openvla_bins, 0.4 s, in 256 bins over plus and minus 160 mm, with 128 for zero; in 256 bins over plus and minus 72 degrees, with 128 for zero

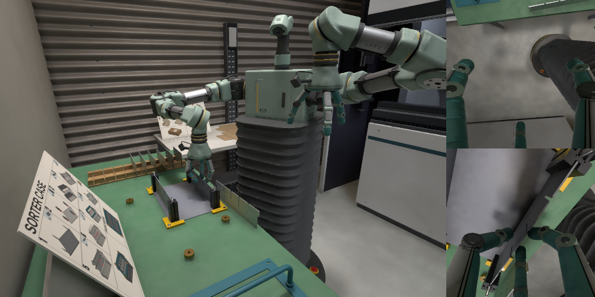R -86 117 942, 2 96 30, 88 -15 44, 26, tips 0 -21 146, 18 10 146, -19 11 147. L 265 -70 669, 3 95 32, -79 -17 58, 142, tips 0 82 147, 71 -41 147, -71 -41 147. Base. Camera 472, -3 -95 -32

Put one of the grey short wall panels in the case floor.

128 109 122 128 128 128 48 128 128 128 128 128 128 128 128 128 128 128 128 128 128 128 255 128 128 128 128 128 128 128 128 128 128 128 128
